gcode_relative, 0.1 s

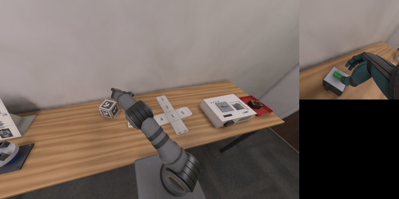R 640 174 99, 38 18 -91, 43 -90 0, 29, tips 13 19 104, 20 61 105, 5 61 105. Base. Camera 18 141 695, 68 -16 -72, -23 -97 0

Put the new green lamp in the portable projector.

G91 G1 X3.6 Y0.8 Z-7.5 A0.0 B0.0 C0.0 S26.7
M100 (thumb) -0.2 2.1 0.2
